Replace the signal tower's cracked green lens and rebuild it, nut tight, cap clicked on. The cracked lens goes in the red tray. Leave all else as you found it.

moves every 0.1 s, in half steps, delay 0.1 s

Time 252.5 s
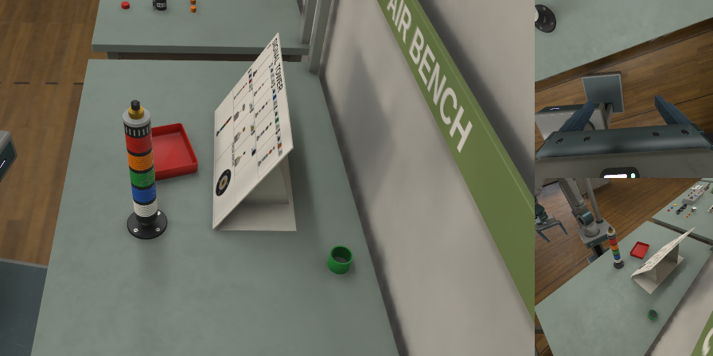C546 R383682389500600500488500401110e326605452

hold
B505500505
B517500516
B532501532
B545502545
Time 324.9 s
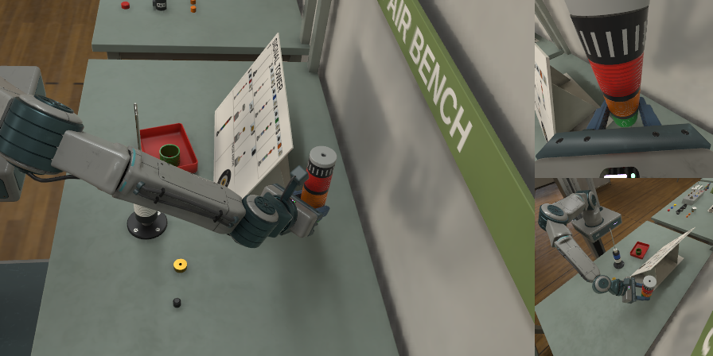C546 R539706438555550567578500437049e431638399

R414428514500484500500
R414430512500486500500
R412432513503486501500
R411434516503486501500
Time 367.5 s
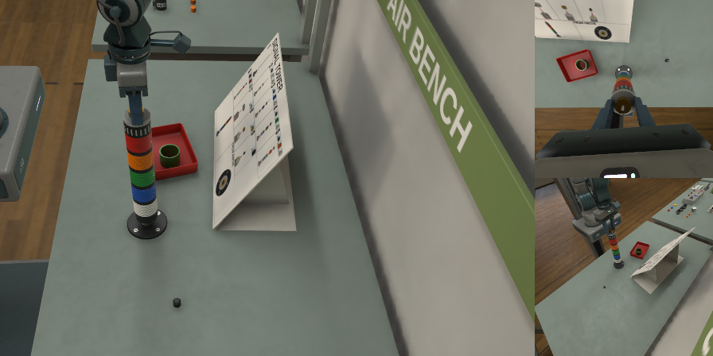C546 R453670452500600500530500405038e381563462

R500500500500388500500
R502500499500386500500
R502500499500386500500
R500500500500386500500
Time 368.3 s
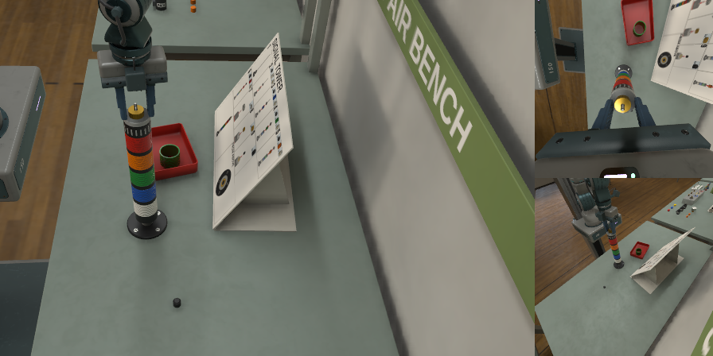C546 R454670451500600500592500539038e381563462

R500500500500390500500
R501500497500408500462
R500500500500480500500
R500500500500558500500
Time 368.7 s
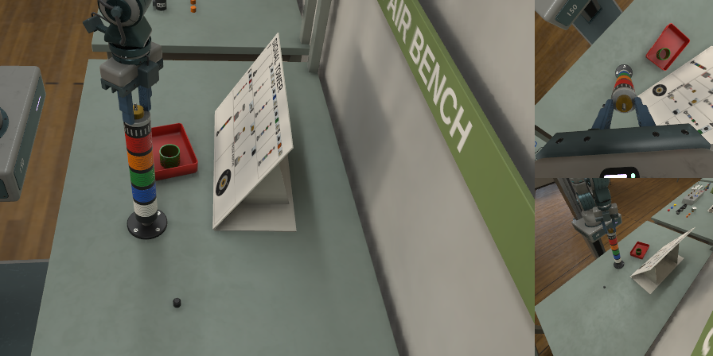C546 R454670451500600500546500589038e381563461

R500502500500600500500
R500502500500612500500
R500502500500614500500
R501502502500614500500
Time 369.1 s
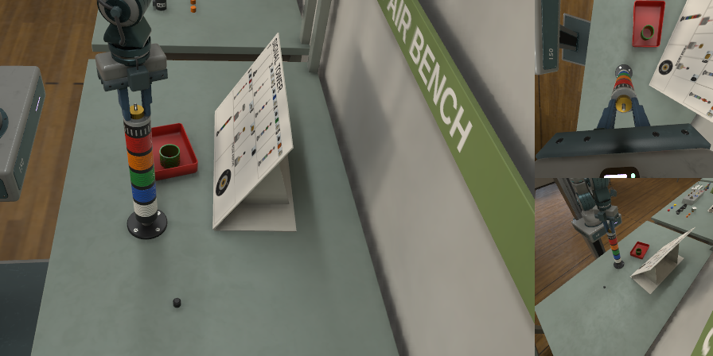C546 R454670451500600500593500536027e381563462

R501502502500614500500
R503502501500614500500
R503502503500612500500
R505502502500614500500
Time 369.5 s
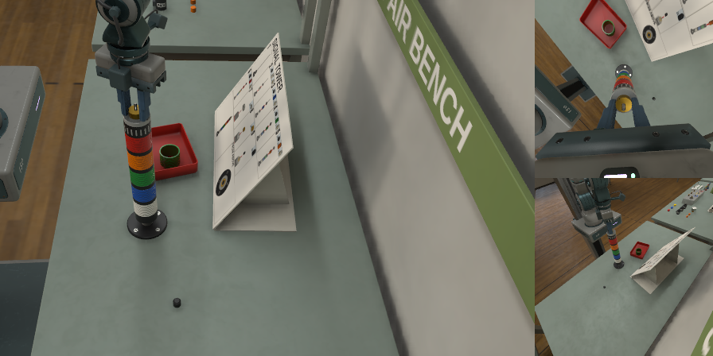C546 R453670451500600500589500455027e381563462

R505502502500614500500
R507502501500614500500
R507502501500614500500
R508502499500614500500
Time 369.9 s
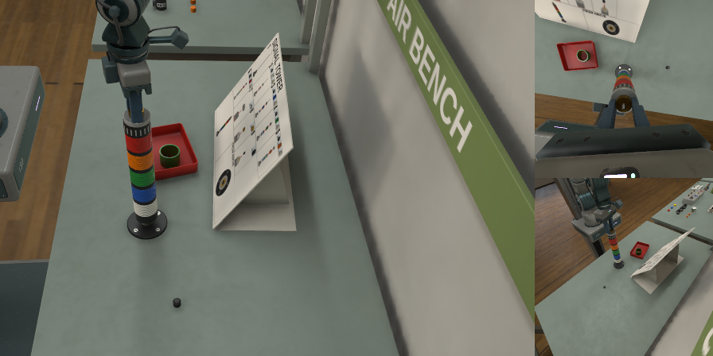C546 R452670452499600500527500404027e381563462

R508502499499614498500
R507502497499614498500
R507502497499614498500
R506502495499616498500
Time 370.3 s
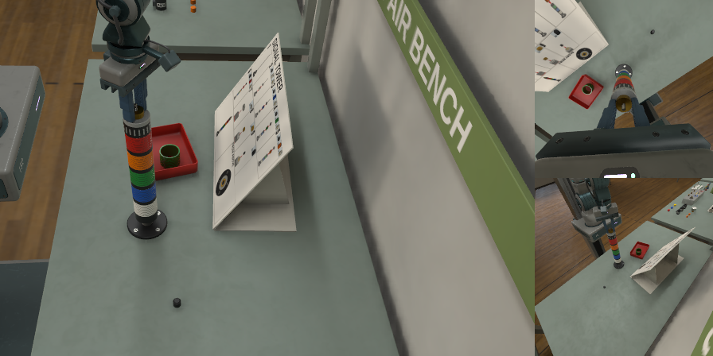C546 R453670453499600501448500415027e381563463

R506502495499616498500
R506502493499616498500
R506502493499614498500
R505502491498610501500
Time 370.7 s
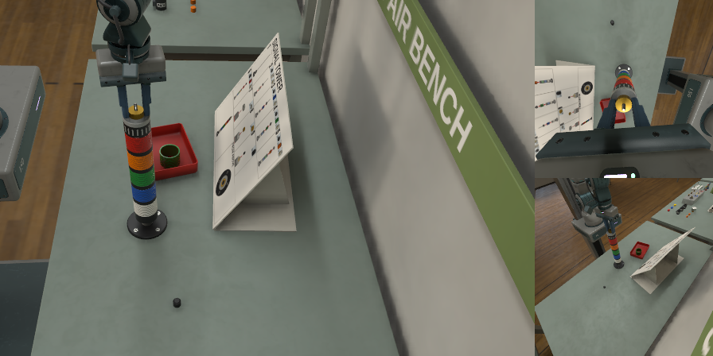C546 R453670453500600501402500482027e381563463

R505502491498584501500
R503502492498556501500
R503502492498542501500
R503502492500540500500
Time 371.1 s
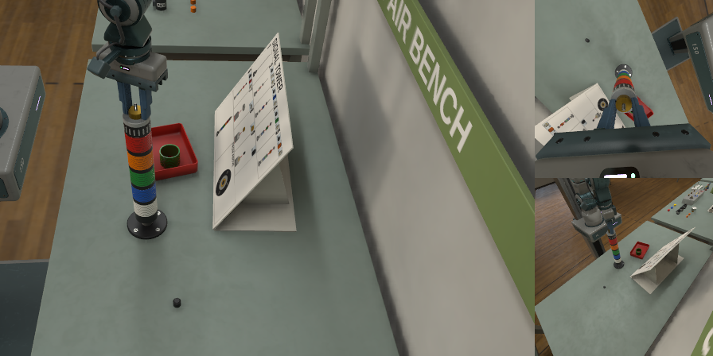C546 R454670453500600501406500535027e381563464

R503502492500540500500
R501502493498540501500
R501500497500498500500
hold
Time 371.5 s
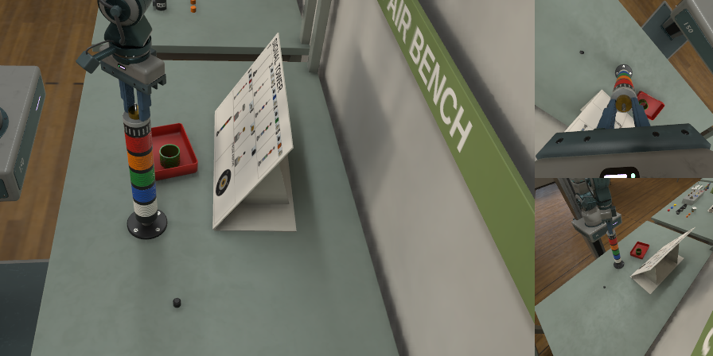C546 R454670453500600500418500557027e381563464

hold
hold
R501500497
R500500500500500500500
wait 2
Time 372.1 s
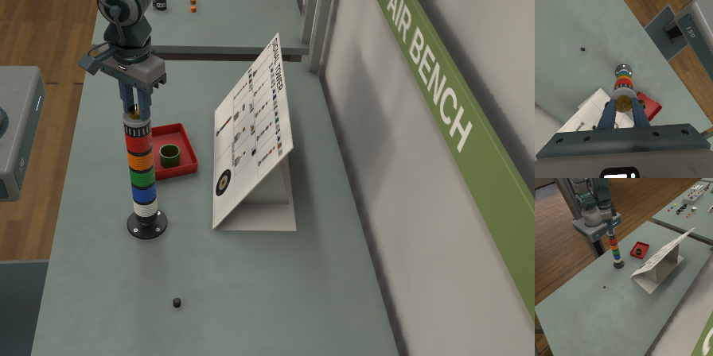C546 R454670453500600501414500551027e381563464

hold
hold
R500500500500500500515
hold
hold
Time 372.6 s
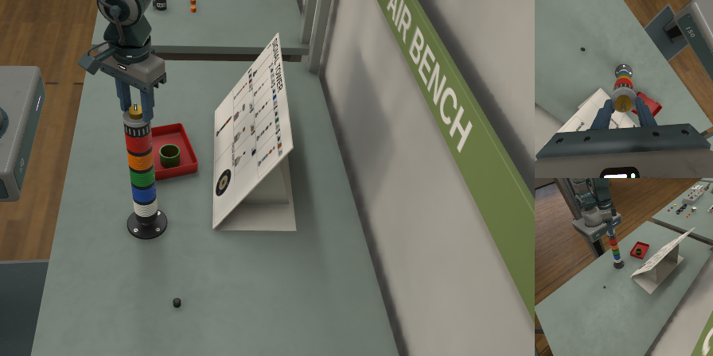C546 R454670453501600501414500551042e381563464

hold
R500492500500498500500
R500476500
R501458497500498500500
R501450497500498500500
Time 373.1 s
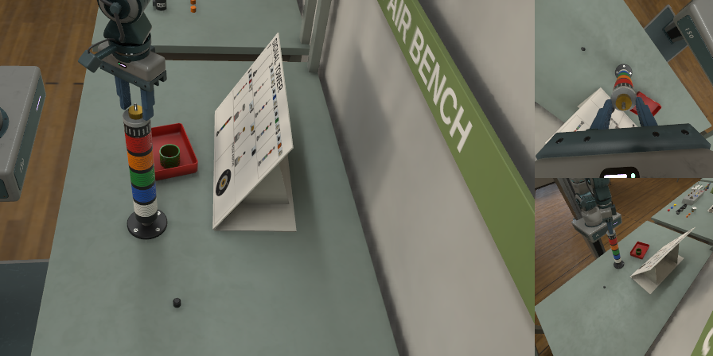C546 R454668453500600501414500550042e380563464

R504460485500490500500
R508486468500474500500
R514516448500462500503
R521546434500458500500
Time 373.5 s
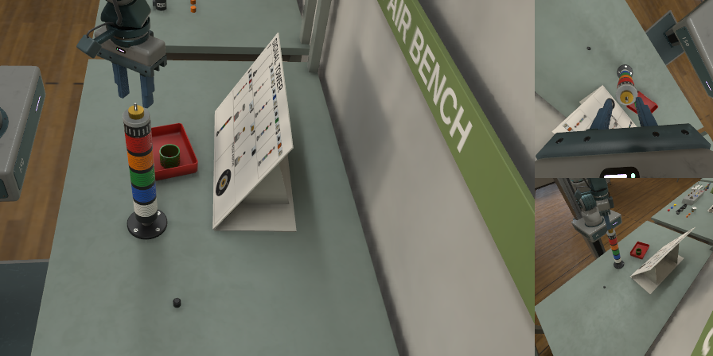C546 R455660450501600501409500542042e377562463

R525566428500458500495
R527576427500464500500
R526582430500472500497
R523586433500478500500
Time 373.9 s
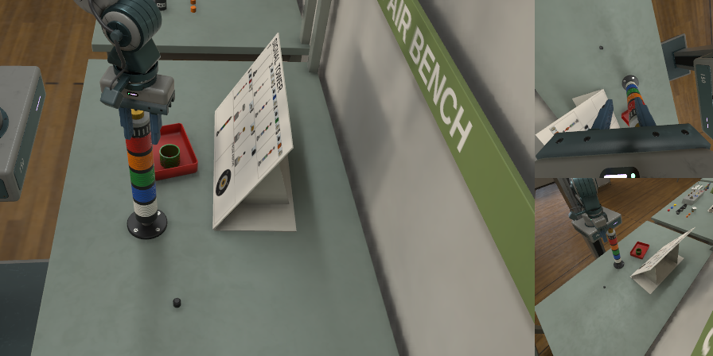C546 R459673435500600501401500514038e391565460

R525588438499480498500
R529586441499482498500
R529590443498484501500
R528594444500484500500
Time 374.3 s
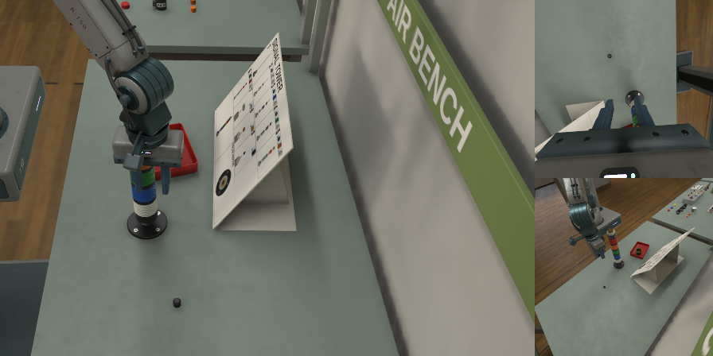C546 R465691421500600501400500499036e409573453

R527598448499484498500
R529598452499484498500
R530598458499486498500
R527600462499486498500
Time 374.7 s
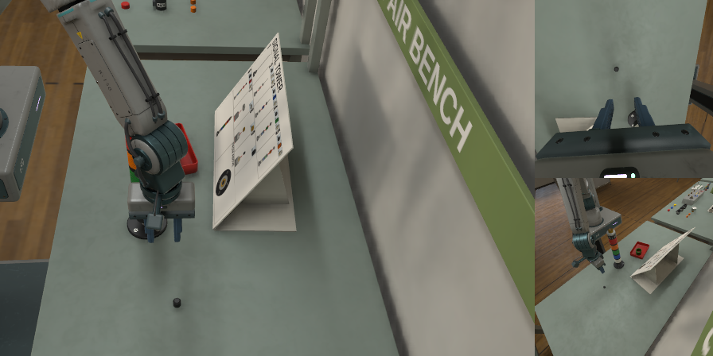C546 R471712410499600501401500487036e424586442

R521596464499488498500
R517590470500490500500
R513578479500494500500
R505558487
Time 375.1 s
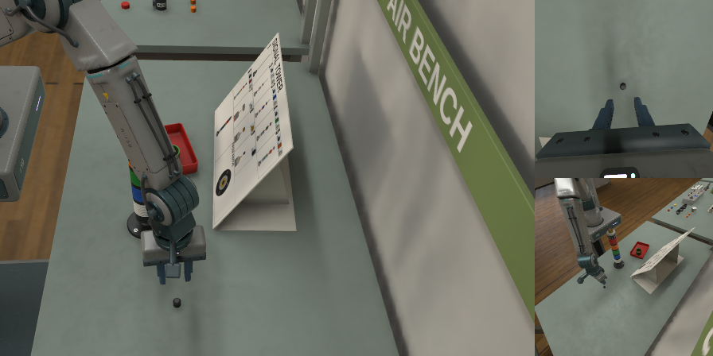C546 R476732403499600501402500478036e435602432

R500534496499498498500
R500514500
hold
hold
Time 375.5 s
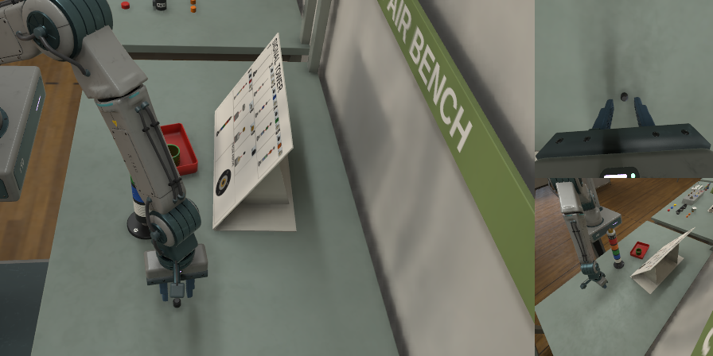C546 R476741401500600501403500476036e438609429

hold
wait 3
R496508502500500500496
R495518502500500500494
R495530502
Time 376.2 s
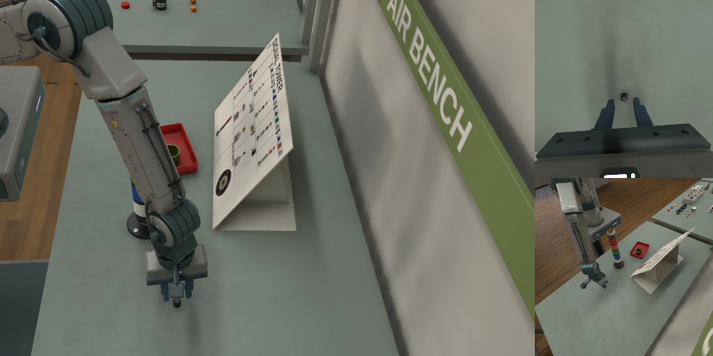C546 R476742401500600501403500476030e438609429

R498534501
R501530502
R499522503
hold
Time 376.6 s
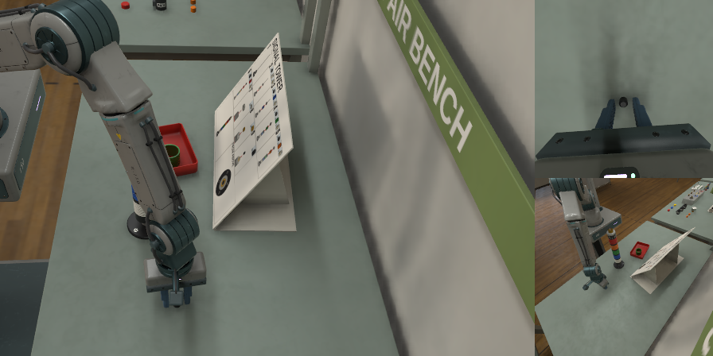C546 R476749402500600501403500476030e440613427

R500502500
hold
R500500500500500500470
hold
hold
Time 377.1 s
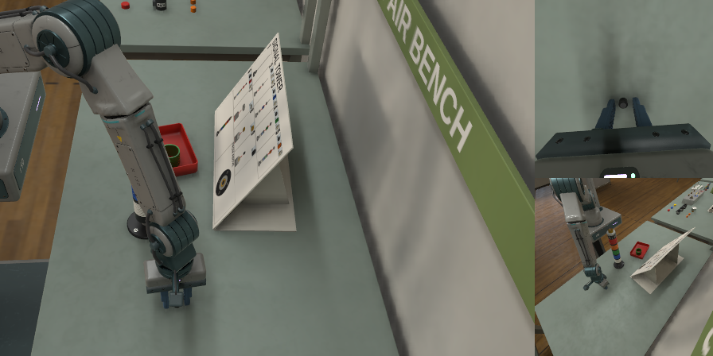C546 R475749402500600501403500476022e441614427

hold
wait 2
R500484500
R499464503
R494438511e476448515
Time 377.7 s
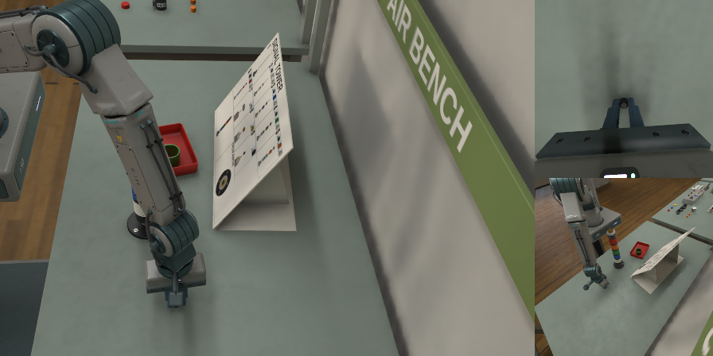C546 R475748402500600501403500476015e440614427

R487418521e468432525
R485404531e460422538
R483400540e455420546
R482402543e450424551
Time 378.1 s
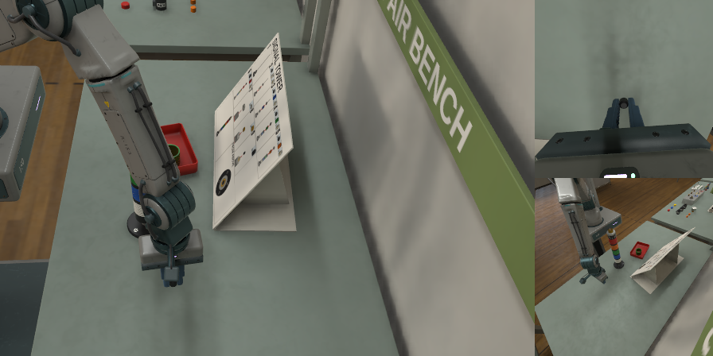C546 R473732406500600501403500476015e434600433

R480404544e448430550
R479406547e443434549
R478406549e438436547
R479408551
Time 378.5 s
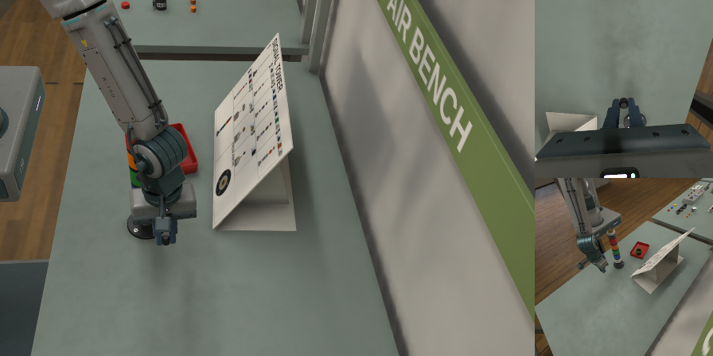C546 R469711415500600501403500476015e422584443

R478408549
R476410550
R476410550
R477412556
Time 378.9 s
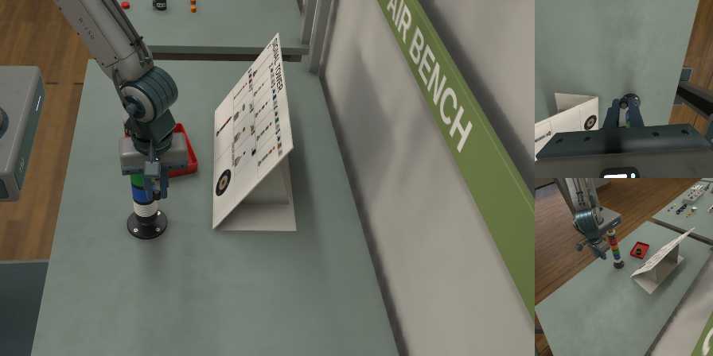C546 R465692426500600501403500476015e407573453

R477416561
R475424562
R474430560
R476438554
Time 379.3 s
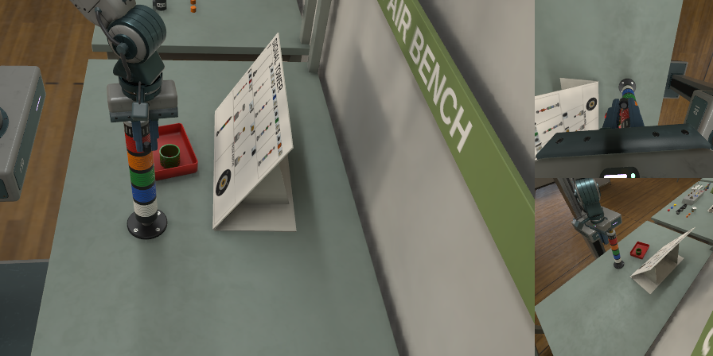C546 R459674438500600501403500476015e391565460

R478446549
R480456544
R483468540
R488488527
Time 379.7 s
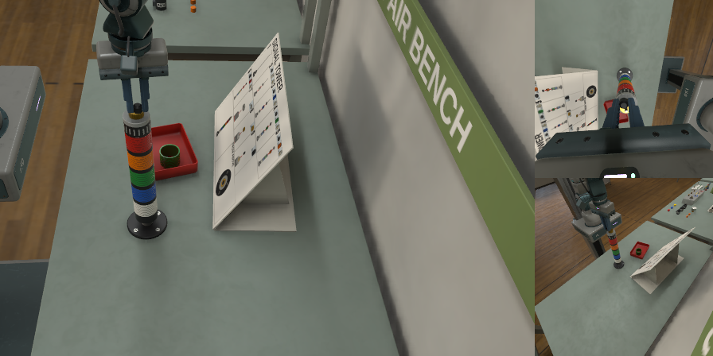C546 R455662449500600501403500476015e378562463

R494506516
hold
R500504500
hold
